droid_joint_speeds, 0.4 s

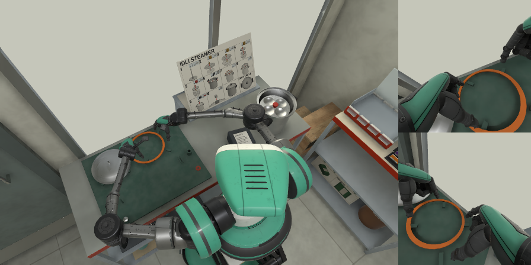R joints 95 14 -94 74 69 -50 56, 607 100 103, -8 25 -97, 95 30 0, 61, tips 15 -5 125, 15 99 125, 6 43 74, -10 40 66, -21 39 60. L joints 85 63 -85 98 63 -48 56, 603 250 74, 4 -26 -96, -99 -12 -1, 61, tips 15 5 125, 15 -98 126, 6 -43 74, -10 -40 65, -21 -39 59. Torso joints 232. Base. Camera -124 296 1252, 46 -27 -84, -51 -86 0

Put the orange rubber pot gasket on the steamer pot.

[-0.23, -0.55, 0.02, -0.90, 0.09, 0.21, -0.39, 0.37, 0.000, 0.000, 0.000, 0.000, 0.000, 0.000, 0.000, 0.000, 0.000, 0.000, 0.000, 0.000, 0.000, 0.000, 0.000, 0.02, -0.07, -0.13, -0.15, 0.01, 0.12, -0.04, 0.37, 0.000, 0.000, 0.000, 0.000, 0.000, 0.000, 0.000, 0.000, 0.000, 0.000, 0.000, 0.000, 0.002, 0.000, -0.003, -0.001, 0.000, 0.000, 0.000]
